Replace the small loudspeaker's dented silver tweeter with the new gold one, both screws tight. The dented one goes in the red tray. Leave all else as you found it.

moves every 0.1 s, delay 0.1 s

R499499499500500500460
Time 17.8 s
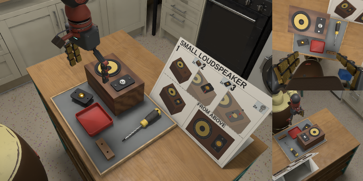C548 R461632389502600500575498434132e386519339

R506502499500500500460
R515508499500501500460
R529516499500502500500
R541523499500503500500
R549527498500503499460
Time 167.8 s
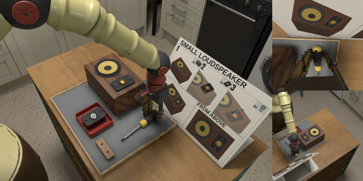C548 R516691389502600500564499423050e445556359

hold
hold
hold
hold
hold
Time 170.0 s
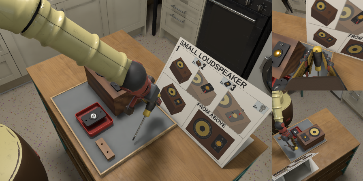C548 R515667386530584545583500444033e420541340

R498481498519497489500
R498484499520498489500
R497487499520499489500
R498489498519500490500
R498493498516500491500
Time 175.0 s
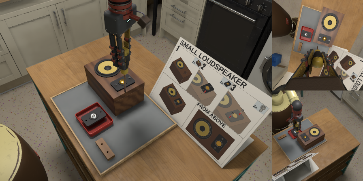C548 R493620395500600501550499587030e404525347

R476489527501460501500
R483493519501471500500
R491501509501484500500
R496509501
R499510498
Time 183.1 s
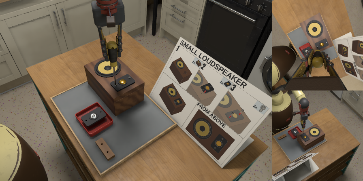C548 R481625406502600501600498509030e401525351

R502501498501561500500
R502501498501560500500
R501502498501560500500
R501502497501561499500
R500502497501561499500
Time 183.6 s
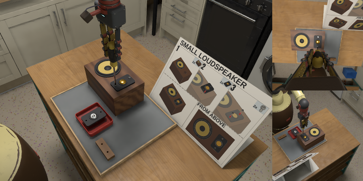C548 R480625407502600499556498417030e402525351

R499502497500561500500
R499502497500561500500
R499502497501561500500
R498502497501560500500
R498502497501560499500
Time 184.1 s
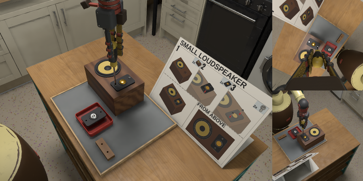C548 R481625410500600497454498411030e402525351

R497502498500561499500
R497502498500561499500
R497502499501561500500
R498501499501557500500
R498498499501537500500
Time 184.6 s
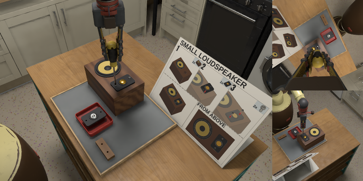C548 R483625410498600498400498498030e401525350

R499494500500511499500
R500493499500480499500
R501493499500455499500
R501497498500443500500
R501498499500441500500
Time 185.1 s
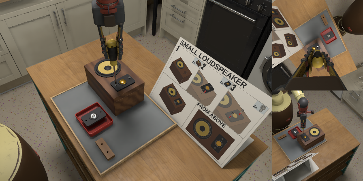C548 R483623411499600498403499477030e400524350

R501499500500441501500
R501498501500441500500
R501498501500440500500
R500499501500440500500
R500499501500441500500
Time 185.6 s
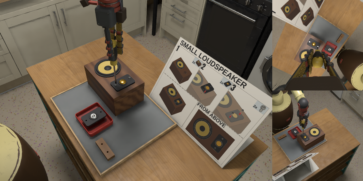C548 R480623410501600498473498404030e401524350

R499499501500441500500
R498499501500440500500
R498499501500440500500
R498498501500440500500
R497498500500441500500
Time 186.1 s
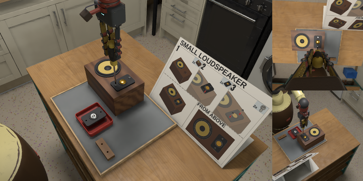C548 R480624407502600500572498430030e401525351

R496499500500441500500
R496499499500440500500
R497499499500440500500
R497499499500441500500
R498499498500441500500
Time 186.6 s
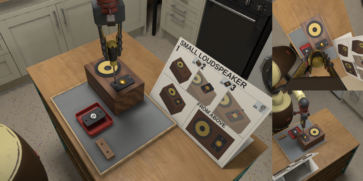C548 R482624405501600502596499529030e401525350

R498498498500440500500
R497499497500440500500
R497500497501444500500
R498502497501464500500
R499503498
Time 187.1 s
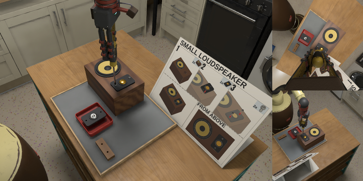C548 R484624406499600502525498597030e400524350

R499503499
hold
hold
R499502500500524500500
R500502501500548500500
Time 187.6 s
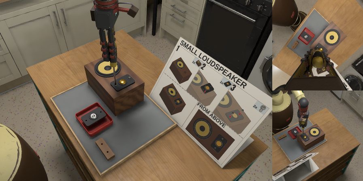C548 R484625406499600502523498597030e400524350

R501502501500559500500
R501502501500560501500
R502502500500561500500
R502502499501561500500
R502502499501560500500
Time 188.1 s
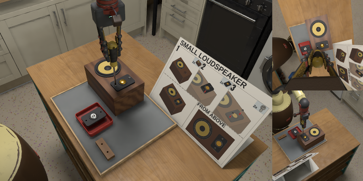C548 R482625406501600501595498530030e401525351

R502502499501560500500
R502502499500561500500
R502502499500561500500
R501502498500561499500
R501502497501561499500
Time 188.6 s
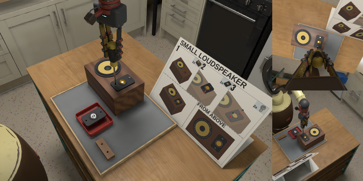C548 R480625407501600499572498431030e403525351

R500501496501561499500
R500501496501561499500
R499501497500561499500
R499501497500560500500
R499501497500560500500
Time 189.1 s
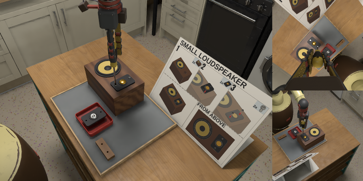C548 R480625409501600497473498404030e402525351

R498501497501561499500
R498501497500561499500
R497501498500561499500
R498501499500561499500
R498500499500557499500
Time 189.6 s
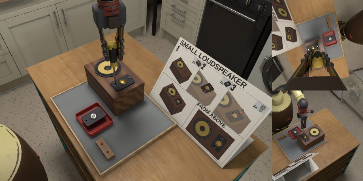C548 R483625410498600498403498477030e402525350

R499497499501537499500
R500493499501511499500
R501492498501480499500
R501494498500456499500
R500498499500443500500
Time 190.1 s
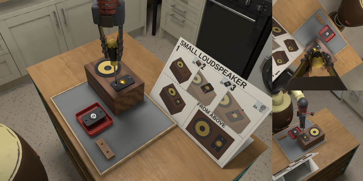C548 R483623410498600499400498498030e400524350

R501499500500440500500
R502499501500440500500
R502498501500441500500
R501498501500441500500
R500498501500441500500
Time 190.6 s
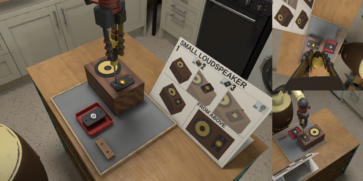C548 R481623410500600498453498412030e401524350

R499498501500440500500
R499498502500440500500
R498499502500440500500
R498499502500441500500
R497499501500441500500
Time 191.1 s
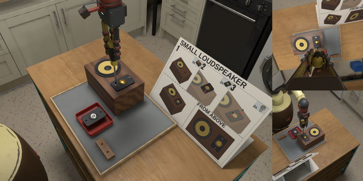C548 R480624408502600499555498417030e402525351

R497498501500440500500
R496498500500440500500
R496499499500441500500
R497499498500441500500
R497499498500440500500
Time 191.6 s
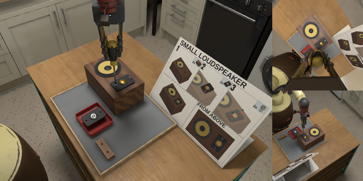C548 R482624406501600501600498508030e401525351

R497499498501440500500
R496500497501440500500
R497499497500441500500
R498499497500445500500
R499501498500464500500
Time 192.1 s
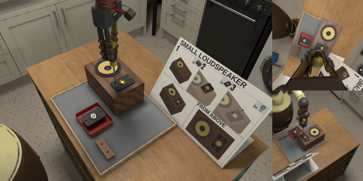C548 R484624406499600502541498591030e400524350

R499504498
hold
R499501498500500500500
hold
hold
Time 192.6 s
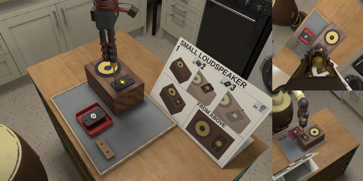C548 R484625406499600502520498598030e400524350

R500502500500524500500
R500502501500548500500
R501502502500559500500
R501502501500560500500
R501502500500561500500
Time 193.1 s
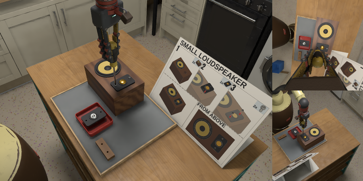C548 R483625406500600502574498567030e401525351

R501502499500561500500
R501501499500561500500
R502501498500561500500
R502501498500560500500
R502501498500560500500
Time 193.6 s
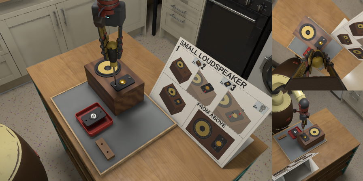C548 R481625406502600500594498467030e402525351

R501501498500561500500
R501501497500561499500
R500501497501561499500
R500501497501561499500
R500501497500561499500
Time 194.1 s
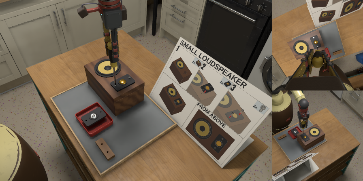C548 R480625408501600498516498401030e402525351

R499501497500561500500
R499501497501561499500
R498501497501560499500
R498501497500560499500
R498501498500561499500
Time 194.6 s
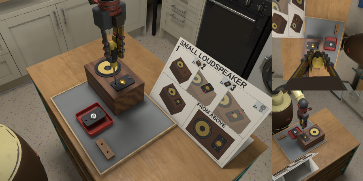C548 R481625410499600498421498438030e402525350

R497501498500561499500
R497500498500557499500
R498497498500537499500
R500493498500511500500
R501492498500480500500
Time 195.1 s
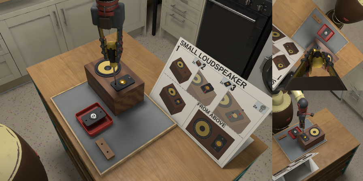C548 R483625410498600499402498519030e401524350

R502494499500455500500
R501497499500443500500
R501498500500441500500
R501499500501441500500
R502499501500440500500
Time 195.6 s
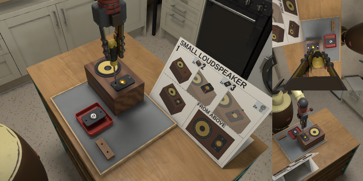C548 R482623410499600497421498439030e401524350

R501498501500440500500
R500498502500441500500
R499498502500441500500
R499498502500440500500
R499498502500440500500
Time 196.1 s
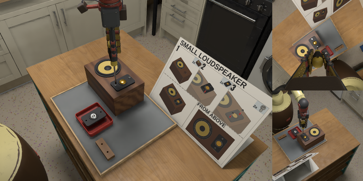C548 R480624408502600498515498401030e402525350

R498498502500441500500
R497498501500441500500
R496499501500440500500
R496499500500440500500
R496499499500440500500
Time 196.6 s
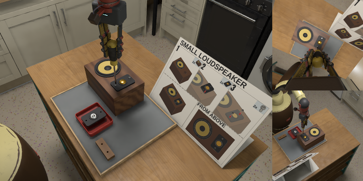C548 R481624406502600500594498466030e402525351

R497499499500441500500
R497499498500441500500
R497499498500440500500
R497499497500440500500
R497500497500441500500
